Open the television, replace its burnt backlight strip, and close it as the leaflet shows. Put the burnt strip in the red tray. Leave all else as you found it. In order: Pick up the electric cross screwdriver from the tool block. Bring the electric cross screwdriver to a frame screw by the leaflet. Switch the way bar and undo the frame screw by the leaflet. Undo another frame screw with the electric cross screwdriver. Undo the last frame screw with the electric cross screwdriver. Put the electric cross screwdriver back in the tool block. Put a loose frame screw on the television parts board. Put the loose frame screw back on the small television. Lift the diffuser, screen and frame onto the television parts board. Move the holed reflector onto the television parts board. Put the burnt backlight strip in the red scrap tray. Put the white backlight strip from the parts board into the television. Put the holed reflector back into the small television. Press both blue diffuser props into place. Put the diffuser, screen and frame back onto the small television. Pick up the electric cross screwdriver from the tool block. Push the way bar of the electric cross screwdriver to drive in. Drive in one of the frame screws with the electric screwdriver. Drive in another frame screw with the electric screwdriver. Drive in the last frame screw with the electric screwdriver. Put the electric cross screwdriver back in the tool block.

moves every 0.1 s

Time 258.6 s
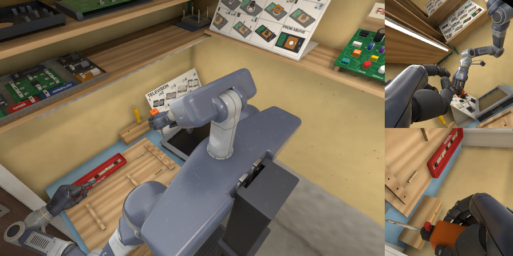C546 R453698447465566567418513445036t515521624i521572625m503572626r487572622l472585610e565676440 L393695346557555561463584460000t532422595i529390621m506460564r490462559l478462554e421692279

hold
hold
R503501499499500504500
R504503498498500507500
R505503498498500508500
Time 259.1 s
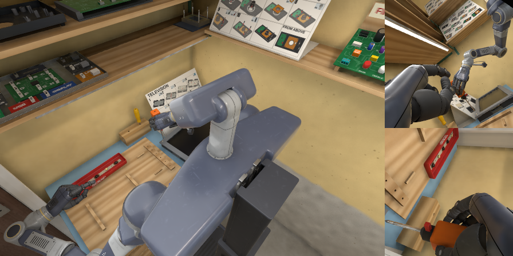C546 R453700447461565565417506444036t515521624i521572625m503572626r487572622l472585610e568679437 L393695346557555561463584460000t532422595i529390621m506460564r490462559l478462554e421692279

R504502498498500507500
R503501499
R501500499499500502500
hold
hold
